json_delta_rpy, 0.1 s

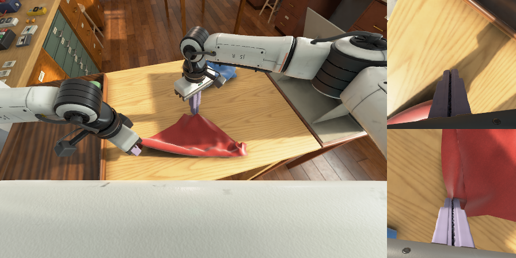R 493 -4 40, 0 0 -100, -67 75 0, 2. L 318 193 47, 4 -2 -100, 54 84 0, 2. Base. Head 0 60. Camera 137 0 505, 50 0 -87, 0 -100 0

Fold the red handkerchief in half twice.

{"right": {"position": {"x": 0.1, "y": -0.1, "z": 6.0}}, "left": {"position": {"x": 0.6, "y": -0.2, "z": 3.4}, "grip": 0.00}}
